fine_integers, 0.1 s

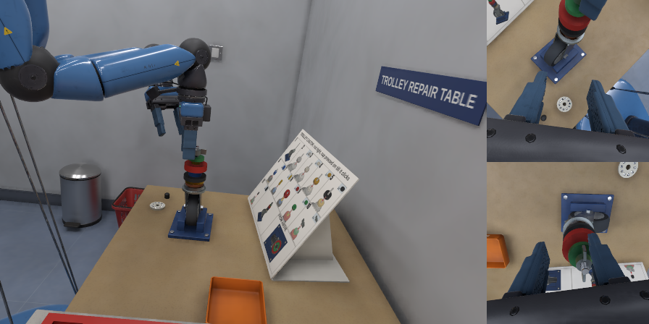R 488 -48 241, 0 0 -100, -1 100 0, 50. L 452 93 252, 25 -52 -82, -91 -43 0, 52. Base. Camera 421 -837 499, 24 91 -33, 97 -22 12
48810,-4774,24068,-88,31395,-37,4973,45172,9275,25179,23004,-14625,7256,5156,0,0,0

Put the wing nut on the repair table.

50977,-3149,24037,-92,31407,-49,973,45355,9347,25080,22997,-14612,7209,5156,8,-14,-2
